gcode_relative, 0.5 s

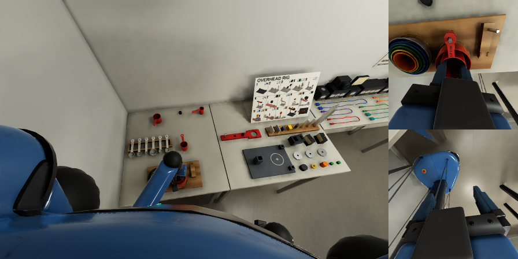R 122 -215 144, 0 0 -100, 0 -100 0, 94. L 303 145 77, 0 0 -100, 9 -100 0, 33. Base. Head 12 58. Camera 98 14 898, 52 11 -85, 21 -98 0

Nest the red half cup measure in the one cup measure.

T2 G91 G1 X-0.8 Y-0.2 Z-6.4 A0.0 B0.1 C0.4 S22.5
